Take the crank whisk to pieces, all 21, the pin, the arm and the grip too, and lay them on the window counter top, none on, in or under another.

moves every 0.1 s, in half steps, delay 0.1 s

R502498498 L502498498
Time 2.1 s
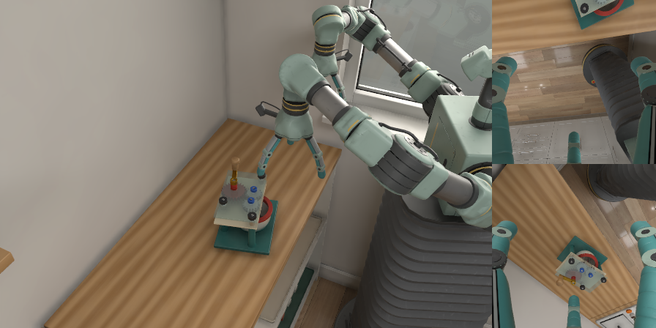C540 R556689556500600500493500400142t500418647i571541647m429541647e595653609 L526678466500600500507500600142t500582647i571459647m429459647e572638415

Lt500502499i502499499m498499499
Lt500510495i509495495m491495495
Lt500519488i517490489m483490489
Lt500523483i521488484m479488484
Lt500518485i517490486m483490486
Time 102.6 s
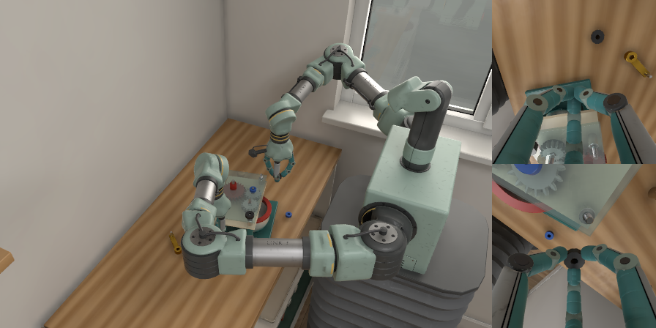C540 R528756538501600500544500590021t500482647i517509646m484509646e576677585 L477754478500600500400500492000t500508647i506497647m493497647e478692408

R527552499502650500500 L535472517500576500500t500516499i515492499m486492499
R527552499502652500500 L547468521500610500500t500517500i516491500m484491500
R527554499502652502500 L554468525500636500500
R527554499502652502500 L558470528502650500500i506496500m494496500
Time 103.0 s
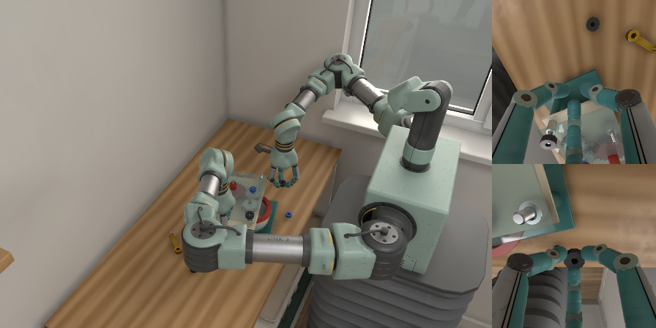C540 R531764538501600500592499539021t500482647i517509646m484509646e579688587 L482751481500600500405500532028t500523646i519490646m481490647e478686411

R525554499500652500500 L560472528502656500500
R521554498500652500500 L562474528500656500500
R519560498500646500500e516574499 L562476526500654500500
R516568499502634500500e515572497 L560478526500650500500
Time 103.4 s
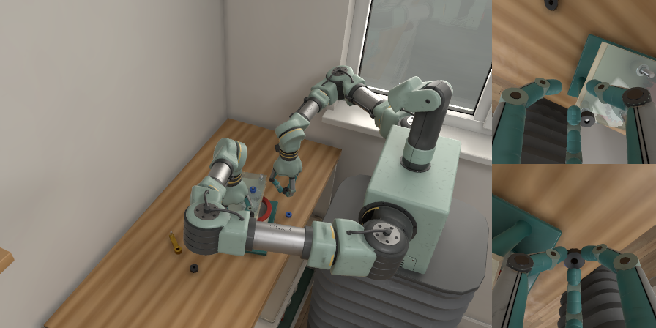C540 R535773538500600500591499460021t500482647i517509646m484509646e582699588 L491747485500600500460500592036t500526647i522487646m478487646e479679417

R513570498502602500500 L558478526500624500500
R511566498 L556480525500586500500
R507550497 L545484519500548498500
R503528496500510502500
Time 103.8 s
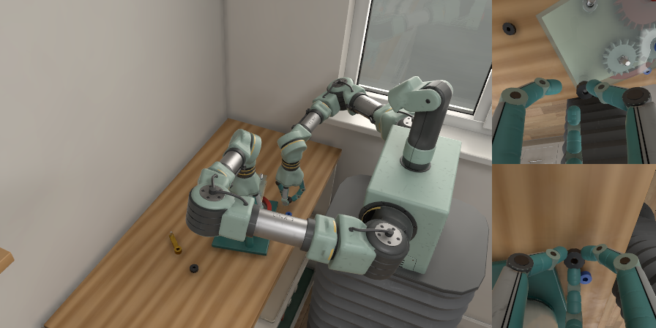C540 R537785538501600500558500419021t500482647i517509646m484509646e584708587 L501743490500600500525500597036t500526647i523487646m478487646e481674424

hold
R501502496
hold
hold
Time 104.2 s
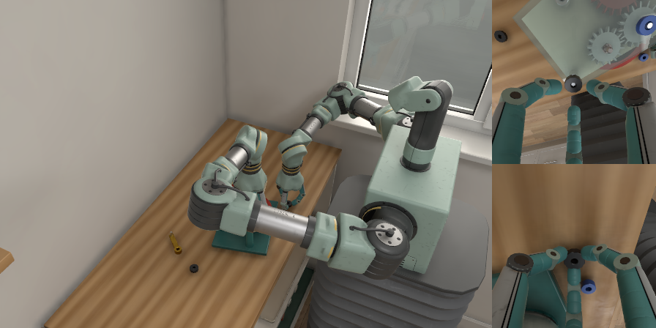C540 R537786538500600500557500418021t500482647i517509646m484509646e584710587 L502743491500600500528500596036t500526647i523487646m478487646e481674425

Ri487493493m513493493
Rt500505498i494496497m506496497 L500506498500506502500
Rt500499500i500500501m500500501 L501516496500516502500
Rt500498500i501501500m499501500 L501526496500524502500
Rt500497500i502501500m498501500 L501532496502528500500
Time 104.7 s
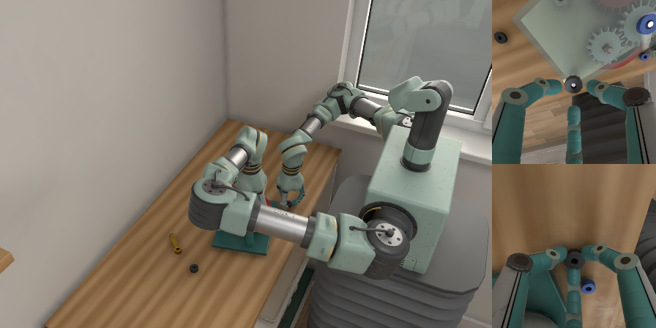C540 R537786538499600500557500418023t500481647i518509647m483510647e584710587 L502744491500600500532500595036t500526647i523487646m478487646e481674425

Rt500497500i503502500m497502500 L500530498502526500500
Rt500494500i505503500m495503500 L500526498500522500500
Rt500493500i506504500m495503500 L502520498500518500500
Rt500494500i506504500m495503500 L502514498500514500500
